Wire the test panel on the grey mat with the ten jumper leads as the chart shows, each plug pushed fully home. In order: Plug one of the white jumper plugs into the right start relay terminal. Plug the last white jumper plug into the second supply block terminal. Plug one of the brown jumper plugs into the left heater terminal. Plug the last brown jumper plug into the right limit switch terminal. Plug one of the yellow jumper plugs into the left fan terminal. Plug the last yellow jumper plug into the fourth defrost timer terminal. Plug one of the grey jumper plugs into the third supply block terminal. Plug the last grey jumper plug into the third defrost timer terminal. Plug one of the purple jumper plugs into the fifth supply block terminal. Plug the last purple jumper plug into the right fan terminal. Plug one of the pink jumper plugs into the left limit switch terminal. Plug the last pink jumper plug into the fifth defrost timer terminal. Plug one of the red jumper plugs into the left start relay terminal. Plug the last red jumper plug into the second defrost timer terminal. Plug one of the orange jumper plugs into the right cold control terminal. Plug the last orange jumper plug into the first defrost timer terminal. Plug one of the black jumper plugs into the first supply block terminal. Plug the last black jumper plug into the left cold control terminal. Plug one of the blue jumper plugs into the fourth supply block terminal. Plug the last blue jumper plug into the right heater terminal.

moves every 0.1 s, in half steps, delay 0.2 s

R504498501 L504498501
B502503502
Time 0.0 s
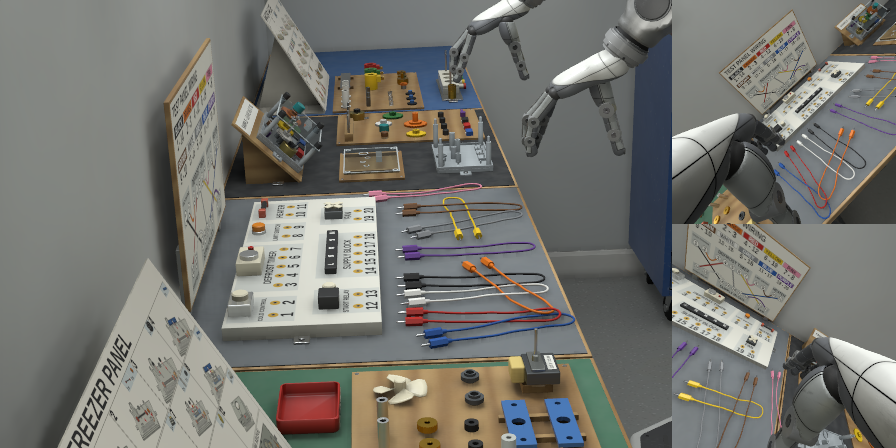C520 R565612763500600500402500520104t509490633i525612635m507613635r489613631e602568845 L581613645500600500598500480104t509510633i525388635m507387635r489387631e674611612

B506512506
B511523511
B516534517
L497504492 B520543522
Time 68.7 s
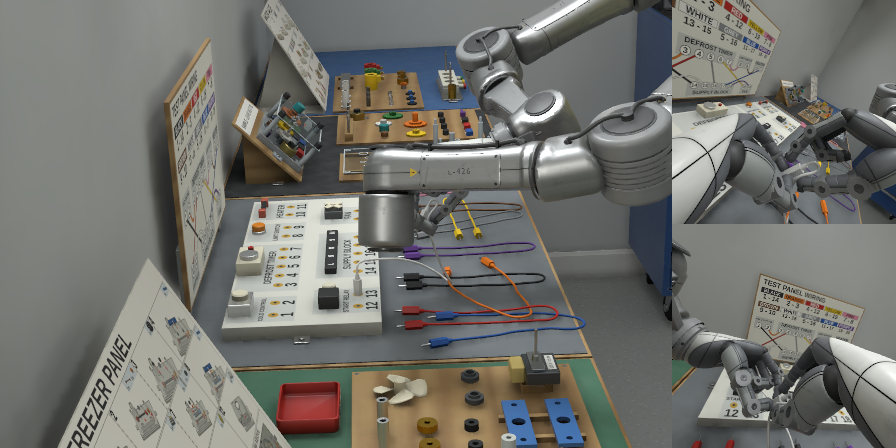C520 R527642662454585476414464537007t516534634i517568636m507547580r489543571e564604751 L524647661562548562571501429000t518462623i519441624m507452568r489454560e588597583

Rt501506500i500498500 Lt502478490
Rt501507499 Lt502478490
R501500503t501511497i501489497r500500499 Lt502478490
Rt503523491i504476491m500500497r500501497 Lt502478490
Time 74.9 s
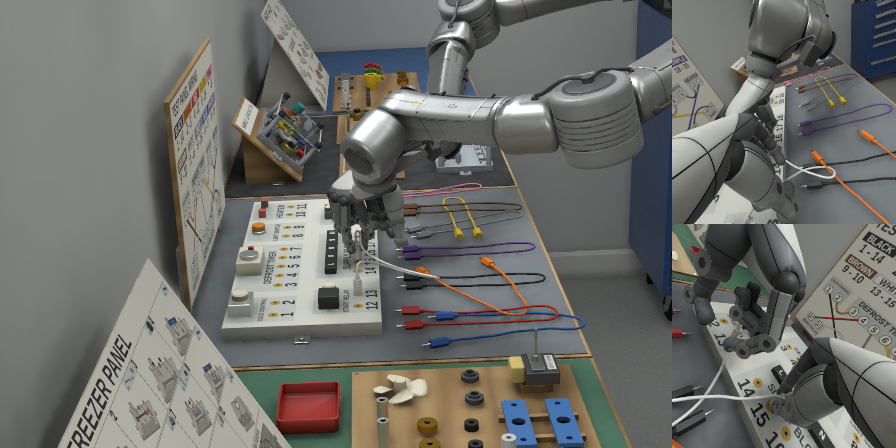C520 R500666691495600497413494450000t517541634i517562636m507548568r489547560e558588783 L515656668525597508531499405012t516470622i518429624m507453580r489457571e578588590

R502520505t505537481
R502518505t504537481
Rt505537481
Rt505537481
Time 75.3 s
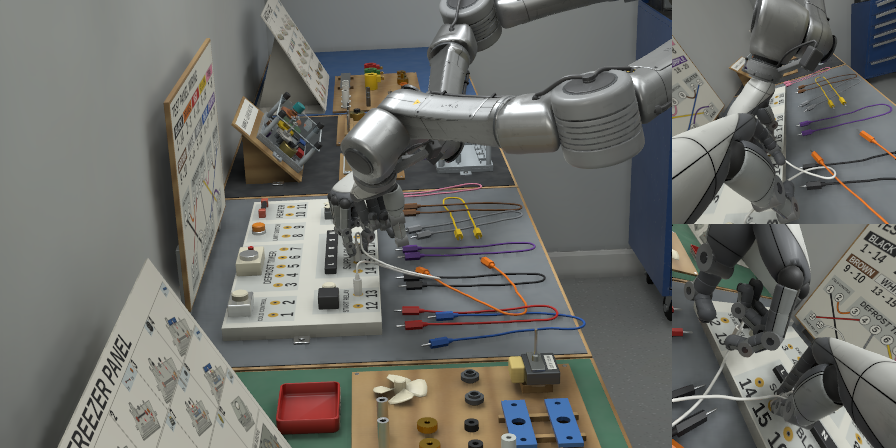C520 R500667691495600497413494450000t517541634i517562636m507548568r489547560e559589783 L515656668525597508531499405012t516470622i518429624m507453580r489457571e578588590

Rt505537481
Rt505537481
Rt505537481
R503508503t504535483i507463480
R503502503t502521491i504476489m500499503r500498504
R503496503t500501498i501497497m500499504r500499505
Rt498491500i497507499m500499510r500497508
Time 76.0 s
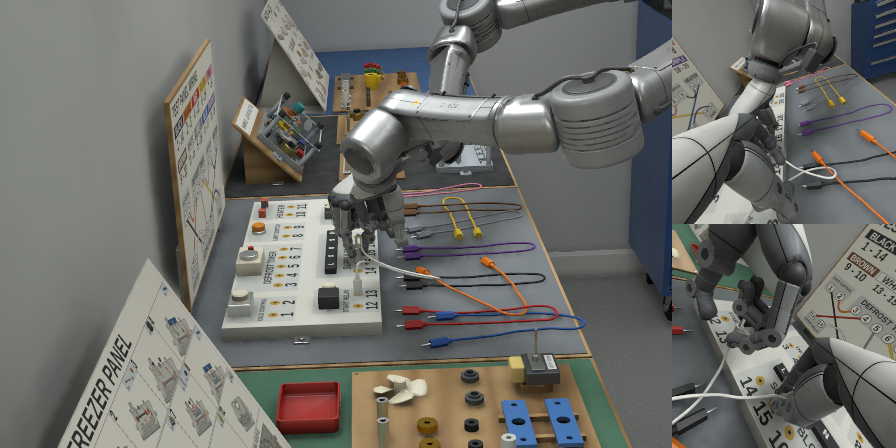C520 R500667691495600497413494450000t517541634i518562636m507548568r489547560e559590783 L515656668525597508531499405012t516470622i518429624m507453580r489457571e578588590

R504496501t498491500i495508499m499500509r500499506
R504492500t499492500i497508500m500500503r500499505
R507486494t499497500i499503500m500500502
R511478487i500500501m500500502
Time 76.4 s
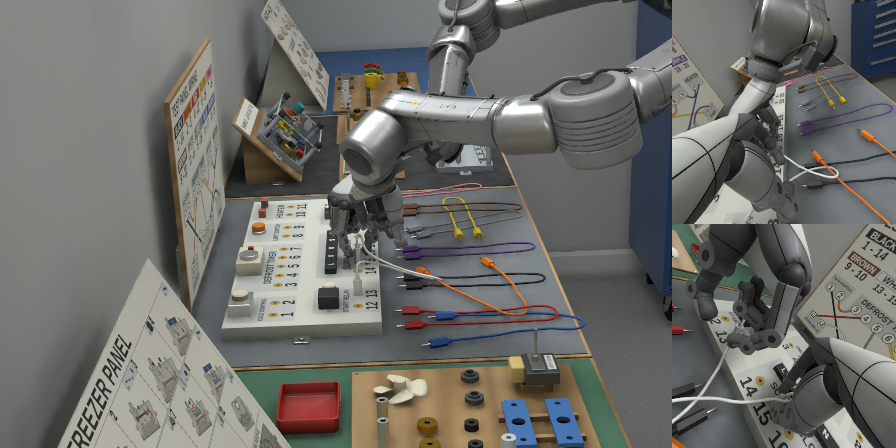C520 R500667691496600497413495450009t516532634i516569635m507547579r489544569e559589783 L515656668525597508531499405012t516470622i518429624m507453580r489457571e578588590

R515468478t500501500
R520452469i500499500
R522442476497502501500e491468490
R522446509493506502500e500478523
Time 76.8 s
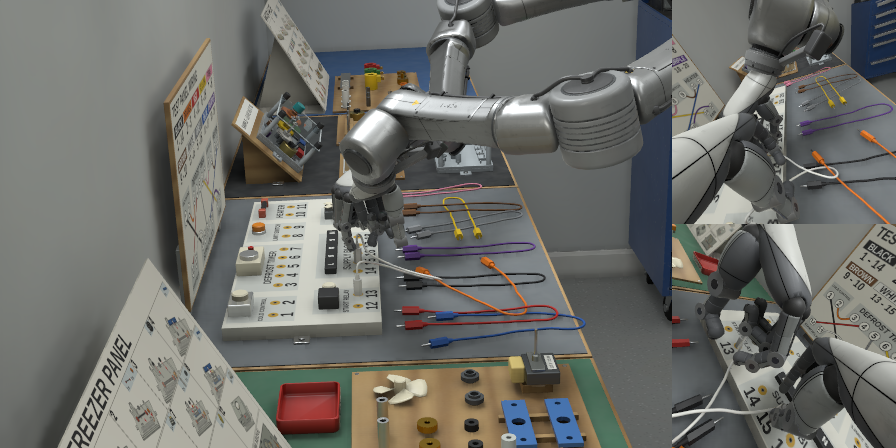C520 R502662687496600497413495451011t515531634i516570636m507547580r489544571e558587782 L515656668525597508531499405012t516470622i518429624m507453580r489457571e578588590

R523450545486514503500e512492564 L503494508
R533456577475520503500 L503484520
R540458597468526505500 L505478538500502500500
R546462610467530509500 L505482564500504500500
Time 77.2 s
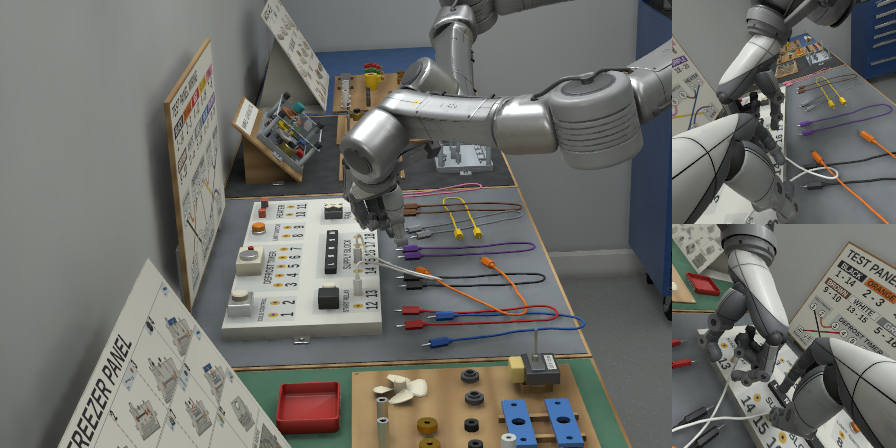C520 R507650690493599489410489458011t515531634i516570635m507547580r489544571e558582788 L515655669525597508531500405012t516470622i518429624m507453580r489457571e578588590

R548468610466532510500e577550622 L507488588500506500500
R548474610466532510500e586548610 L509494604500508500500
R548476610467534513500e596550601 L510502613500508500500
R549480611469534514500e604550591 L508506612501508503500
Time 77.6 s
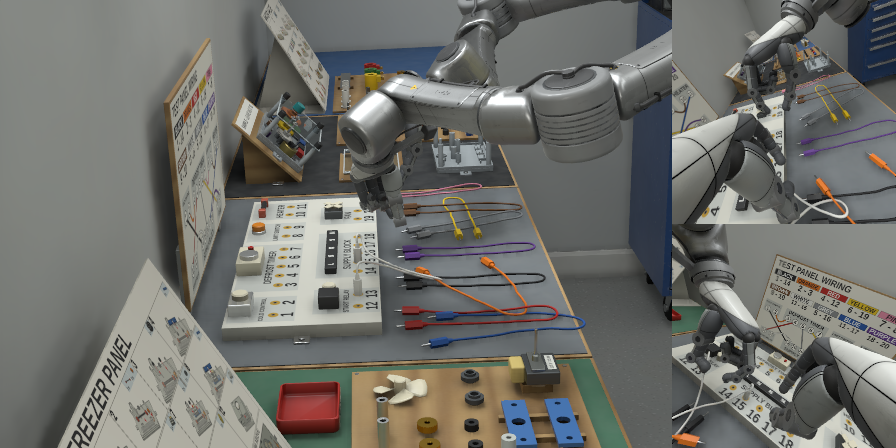C520 R516641712481593468405475484011t515531634i516570635m507547580r489544571e571591815 L516652684525596507528499404012t516470622i518429624m507453580r489457571e573588596

R550482609471536515500e608548580 L509508611501508503500
R552486610470538516500e612544571 L510510613500508500500
R551490607471538519500e612538560 L509512611500508500500
R551494607473540520500e612534549 L509514611501508503500
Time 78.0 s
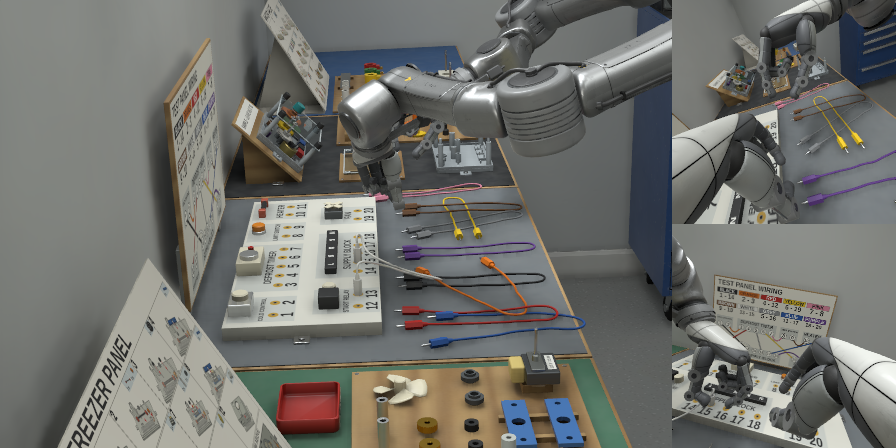C520 R525636736462581455408465516011t515531634i516570635m507547580r489544571e593601836 L517654709526596505522499402012t516470622i518429624m507453580r489457571e564590613

R547498600475538520500e605528538 L509516611501506503500
R542506585478534517500e591526526 L508516608501506503500
R534514567483528515500e569524516 L509520606501508503500
R520520542490518509500 L509522606501508503500
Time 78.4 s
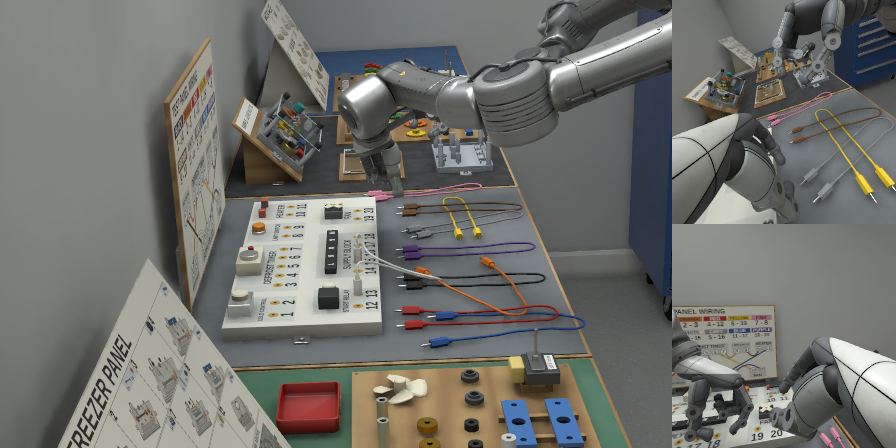C520 R534634759439564454422459548011t515531634i516570635m507547580r489544571e617608848 L519657734526596503516499401012t516470622i518429624m507453580r489457571e559593634

R511520521496508505500 L507524605502508501500
R506512507 L507526599502506501500
L507528588501506503500
L507528560e527496607
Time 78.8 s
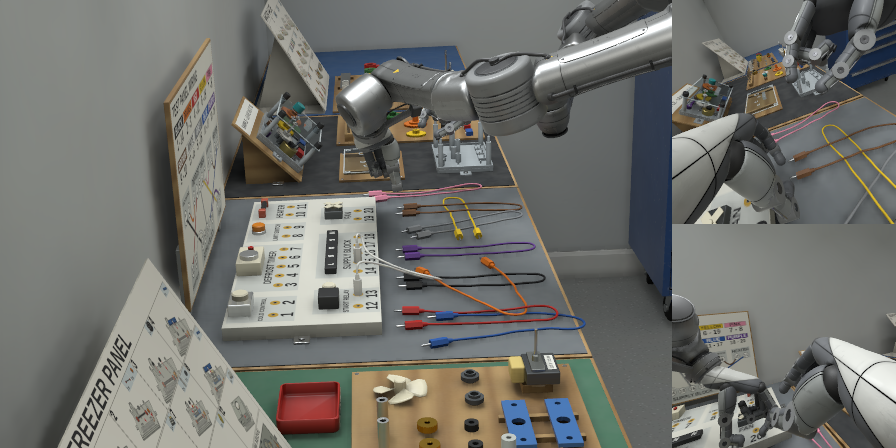C520 R537637767430558458430459559011t515531634i516570635m507547580r489544571e628611851 L520663757527596502509500400012t516470622i518429624m507453580r489457571e559596660

L506522534e521490573
L502508511501500503500e513494539
L503500499
hold
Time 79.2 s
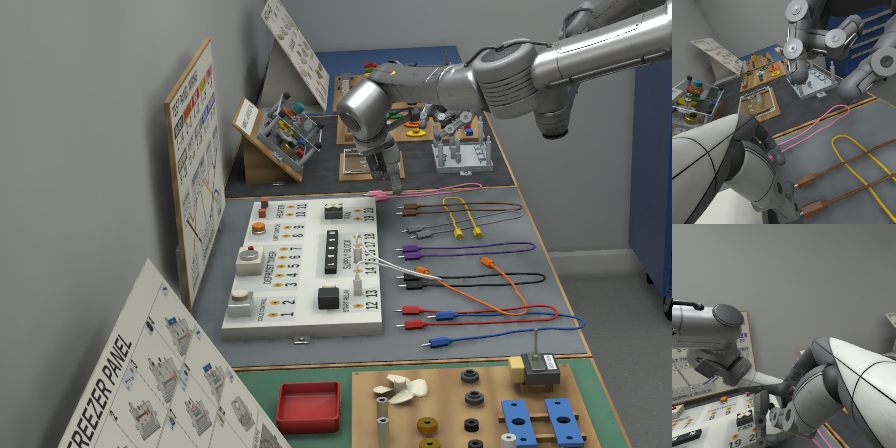C520 R537638768430558458430459559011t515531634i516570635m507547580r489544571e629611850 L520668770527596502507500400012t516470622i518429624m507453580r489457572e564596682

hold
hold
hold
R501498496 L505498493
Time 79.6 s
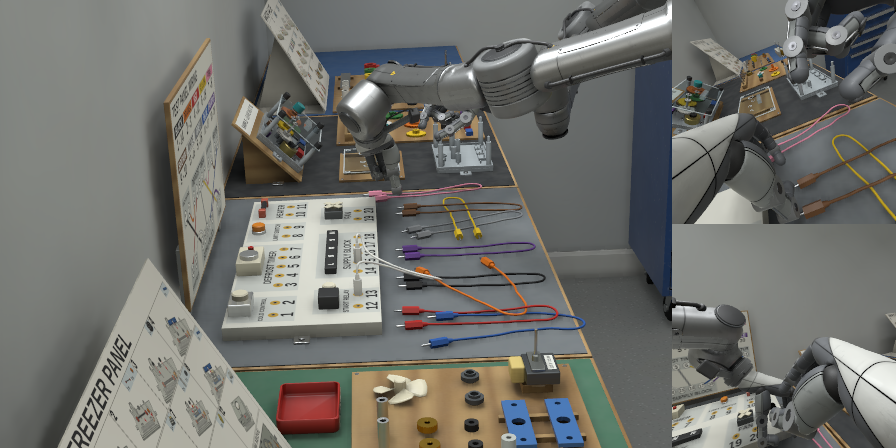C520 R537638767430558458430459559011t515531634i516570635m507547580r489544571e629612850 L520668770526596502507500400012t516470622i518429624m507453580r489457571e565596683

R502498494 L505498491
L505496493
hold
hold
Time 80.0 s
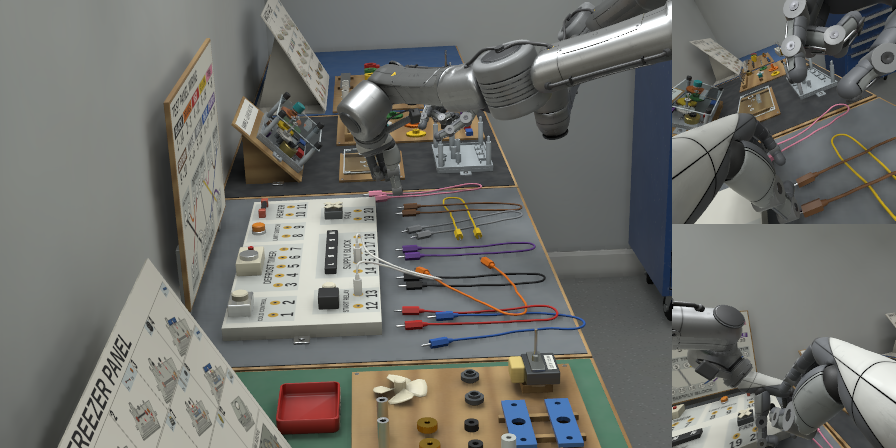C520 R537638767430558458430459559011t515531634i516570635m507547580r489544571e629612850 L520669769526596502507500400012t516470622i518429624m507453580r489457571e564596682

L514508497t500499500i500501500e500500500
L522520498t500496500i500504500e500500496
L520524497501500503500t500498500i500503499r500500499e500504500
L514522497i500501500r500499500e506512507
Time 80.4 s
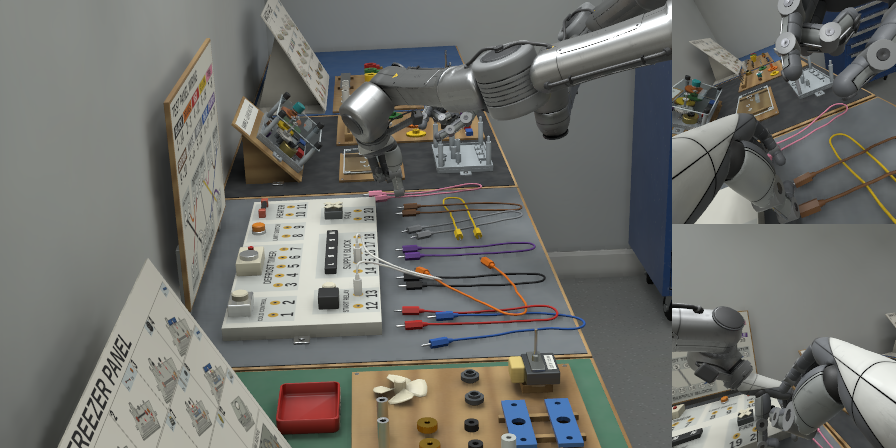C520 R537638767430558458430459559011t515531634i516570635m507547580r489544571e629612850 L522670769526596502507500400012t516469622i518429624m507453580r489457571e564596681

L508518497i500501500
L505516498t500496499i500504499m500500499r500500499
L506512502t500499500i500501500m500499500r500501500
L504508506t500499500i500502500
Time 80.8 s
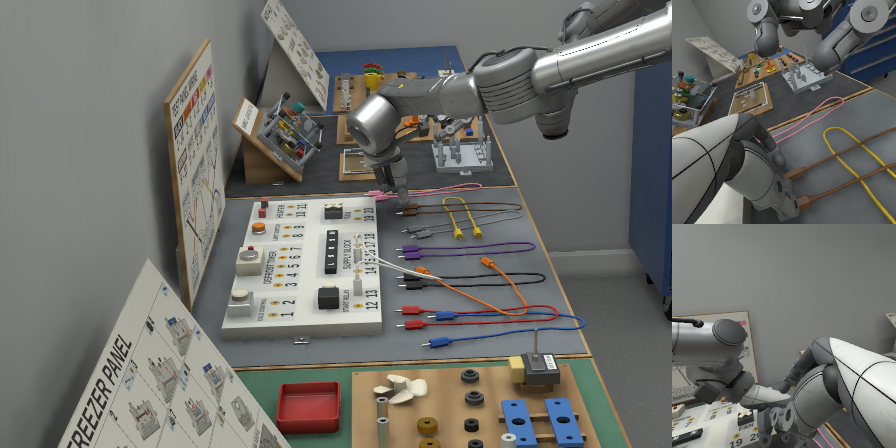C520 R537638767430558458430459559011t515531634i516570635m507547580r489544571e629612850 L524675769525597502507500400009t517467622i518432624m507453580r489456571e564598680

L502506507t500496499i501505498m500500498r500500498
L502506505t500500501i500501500m500500501r500499500
R501498498 L503506503i500498501m500500501r500500501
L504506500
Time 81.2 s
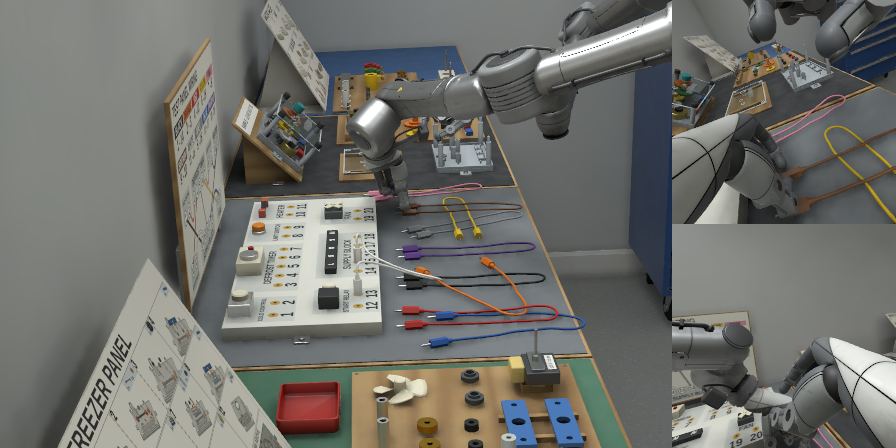C520 R538638767430558458430459559011t515531634i516570635m507547580r489544571e629612850 L523677771525597502507500400004t517464621i519436622m507453579r489457570e567599685

L503506497
hold
hold
hold
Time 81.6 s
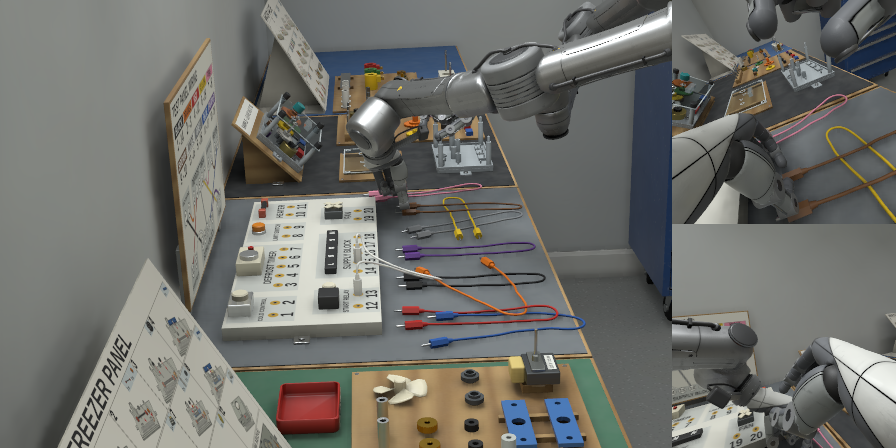C520 R538638767430558458430459559011t515531634i516570635m507547580r489544571e628612850 L523677772525597501507499400007t517466623i519433624m507453580r489457571e568599688

hold
Lt500499500i500501500
Li500505500
hold
Li500505500
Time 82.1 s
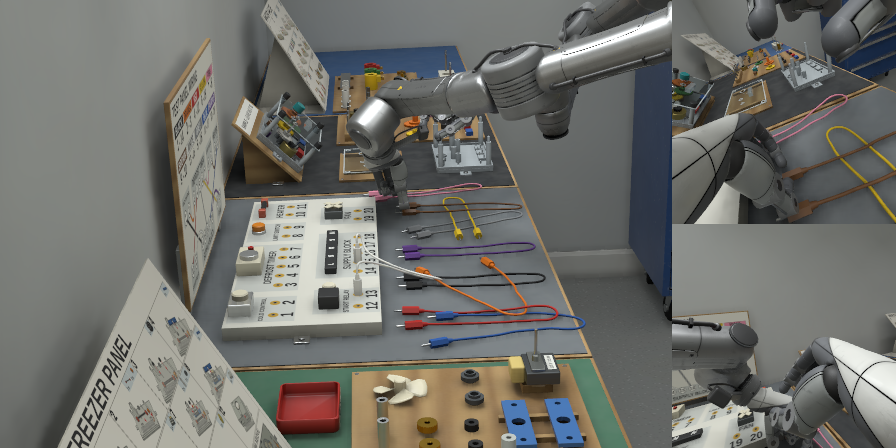C520 R538638767430558458430459559011t515531634i516570635m507547580r489544571e628612850 L523677772525597501507499400006t517466623i519433624m507453580r489457571e568599689

Li500505500
Li501505500
L504506495503500499500i501505500
Lt500496499i500502499
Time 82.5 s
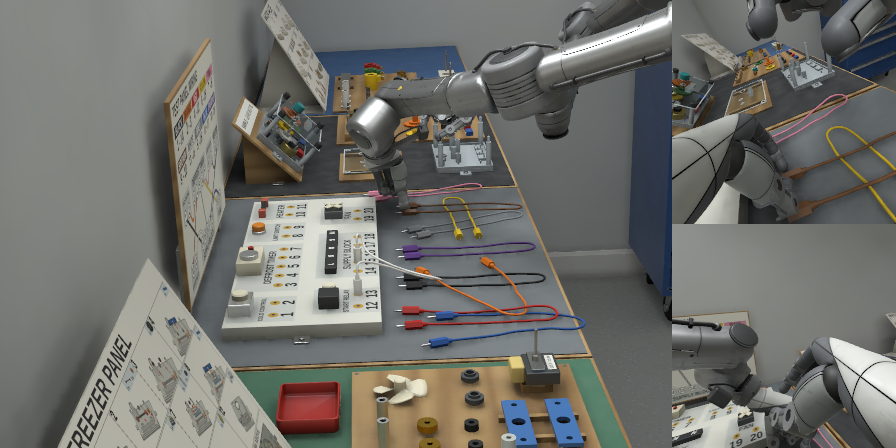C520 R537638767430558458430459559011t515531634i516570635m507547580r489544571e628612850 L523677772525597501507499400003t517465623i519439624m507453580r489457571e568599689

Lt501494498i501503497m500500498r500499498
Lm500500496r500500497
L507504494t501493498i501504498r500500497
Li500505498m500500497r500500497
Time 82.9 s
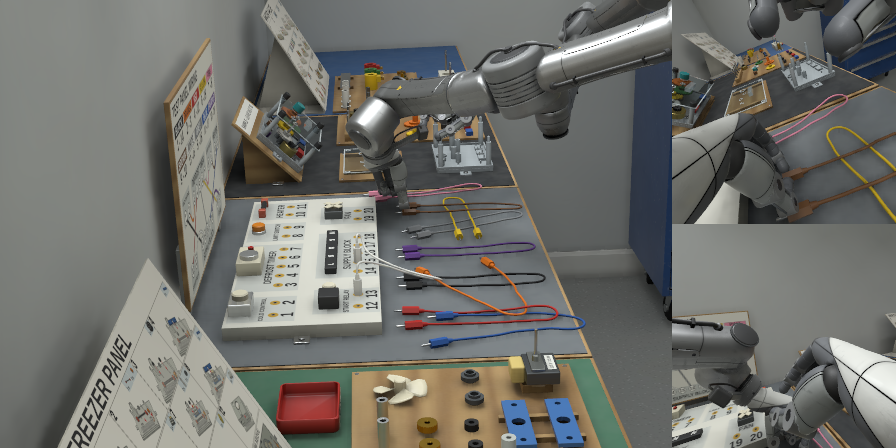C520 R537638767430558458430459559011t515531634i516570635m507547580r489544571e628612850 L523678772525597501507499400001t517464622i520442623m507453580r489457571e569598690

Lt500493498i500506497m500500497r500500497
Lt501493498i501507497m500500497r500500497
Lt501492497i502508496m500500497r500499497
Lt501491497i502509496m500500497
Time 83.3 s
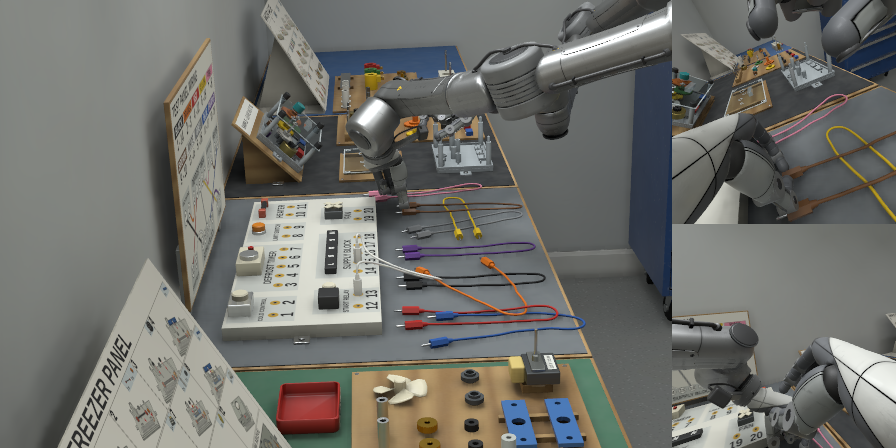C520 R537638767430558458430459559011t515531634i516570635m507547580r489544571e628612850 L523678772525597501507499400000t517463622i519442624m507453575r489456567e568599689

Lt501490497m500500497r500499498
hold
Lt501489496i501511494m500499498r500499498
R504498500 L506498496t501488496m500499499
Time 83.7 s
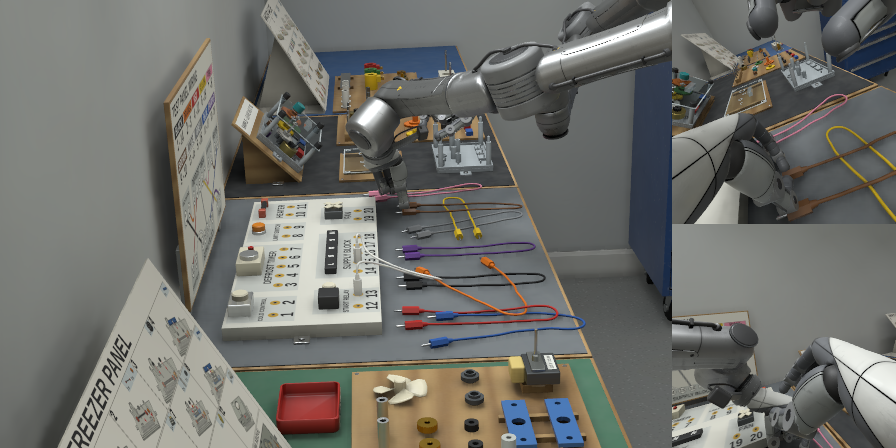C520 R537638767430558458430459559011t515531634i516570635m507547580r489544571e628612850 L523678772525597501507499400000t517463622i520442624m507453571r489455564e568599689

R509496504 L504492495t501487495i502512493m500500501r500499500
R512498507497502501500 L504480495503498499500t501486495i503513493r500500501
R516504508497502503500 L507468494501496496500t501486494i503514492m500500501
R518508509498502506500 L505460493502492488500t501490496i501510494m500499499r500500499
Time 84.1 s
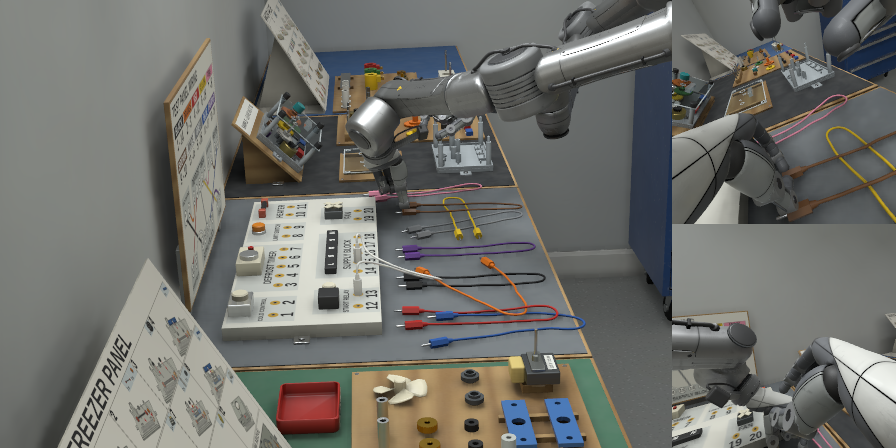C520 R538637768430558458430459558011t515531634i516570635m507547580r489544571e629611851 L523677772526597501507499400000t517463623i519442624m507452570r489454562e568599688

R515512510498502506500 L501456492504484478500t501490496i499509495m500499498r500499498
R508514507 L502450488506478468500t501490496i501509495
R502512501 L502444484508474462500t501490496
L504442478511472461500t501488496i502511494m500500499e481490454
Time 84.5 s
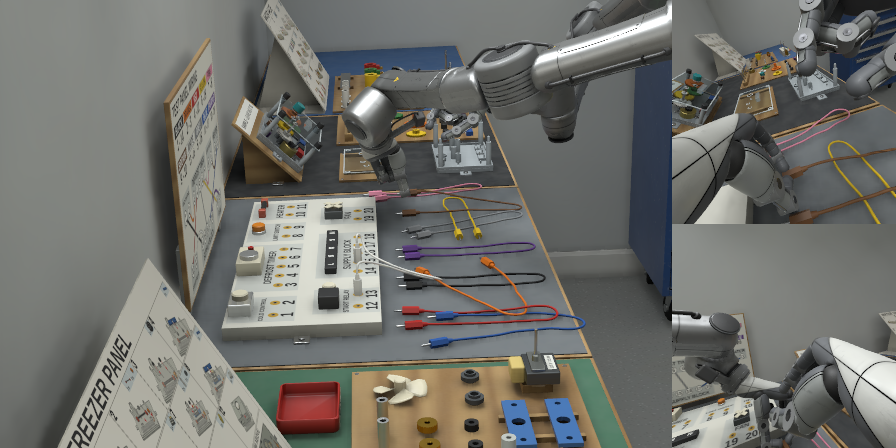C520 R541639770428555457432458561011t515531634i516570635m507547580r489544571e634612852 L524670771534594505514500401000t517463623i520442624m507451569r489454561e565596683

L506440472513472460500t502486494i503513492
L511444470515472461500t502484493i503515491
R503498499 L517452468516474463500t502482492i503517489
L522468472514478469500t502480491i504519488
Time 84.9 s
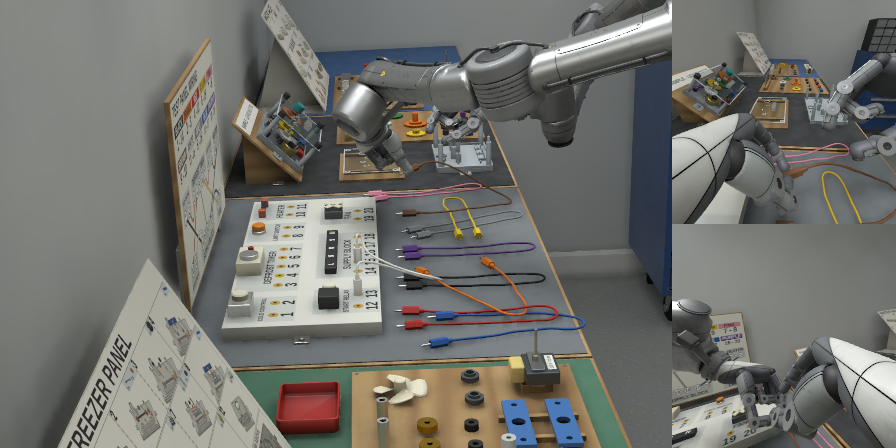C520 R541641770428554457433458561011t515531634i516570635m507547580r489544571e634613851 L525657768556580521534500406000t517463623i520442624m507451568r489453561e560594671

L522484481511482476500t502479490i504519487
L517492489508490486500t502479491
Lt502480492i503518489r500500499
Lt501486495i502513493m500500499
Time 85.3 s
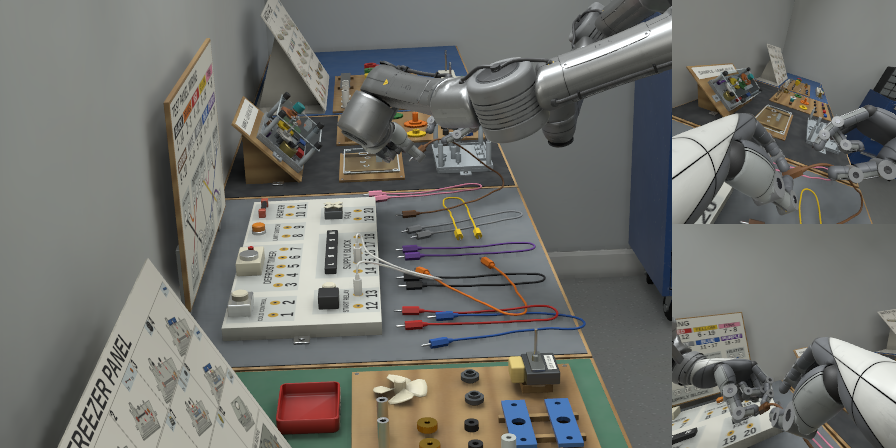C520 R541641771428554457433458561011t515531634i516570635m507547580r489544571e635612852 L529649764567563538550500413000t517463622i520442624m507451568r489453561e559598655

Lt501490496i501509495
Lt501491496
L503498497t501490496
R501498496 Lt501490496
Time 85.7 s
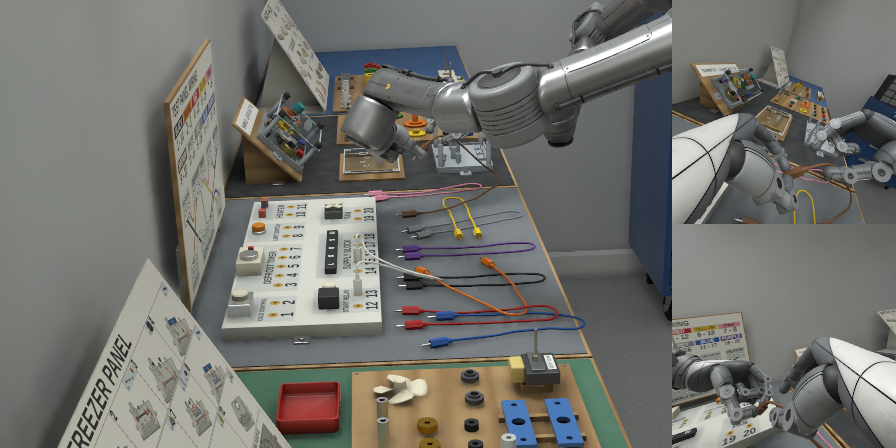C520 R541641771428554457433458561011t515531634i516570635m507547580r489544571e635612852 L530649764568561540551500414000t517462623i521442624m507451567r489453560e560599654

R501498496 L503500499
hold
hold
hold
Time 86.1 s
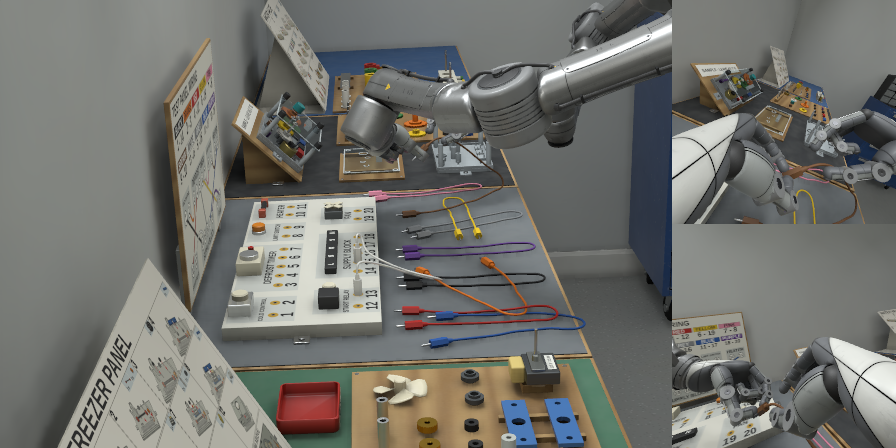C520 R541641770428554457433458561011t515531634i516570635m507547580r489544571e634613851 L530649763568561540551500414000t517463623i519442624m507451567r489453560e560599654

hold
hold
hold
R491504486501502496500e476510489
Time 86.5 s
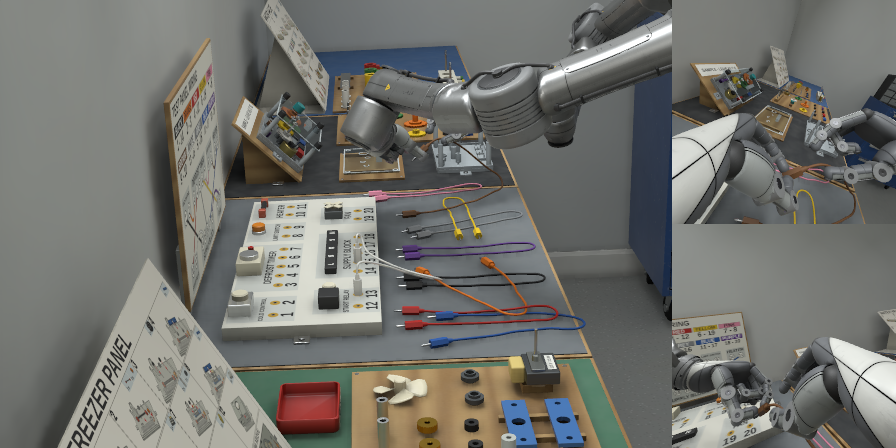C520 R541641770428554457433458561011t515531634i516570635m507547580r489544571e634613851 L530649764568561540551500414000t517463623i519442624m507451567r489453560e560599654

R480510475504504495500e464524477
R475514475e467526474
R477518481503502499500
R483514487
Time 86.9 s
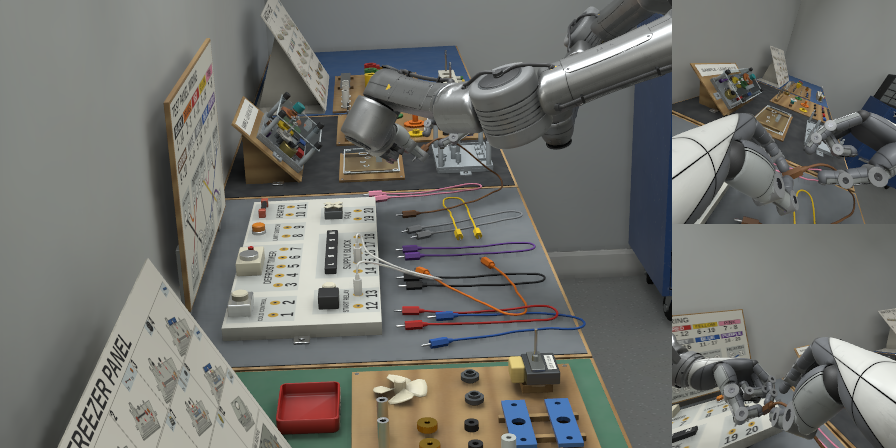C520 R538642768428556459433459561011t515531634i516570635m507547580r489544571e631615849 L530649764568561540551500414000t517463623i519442624m507451567r489453560e560599654

R488508491
R496502494
hold
hold
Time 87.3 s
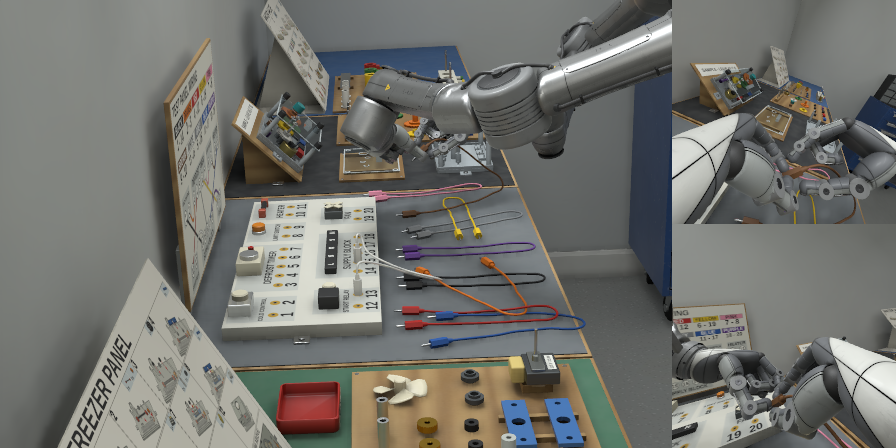C520 R534646765428557460433458561011t515531634i516570635m507547580r489544571e627619845 L530649764568561540551500414000t517463623i519442624m507451567r489453560e560599654

hold
Ri500499500
Rt500503500i500496500
Ri500495500
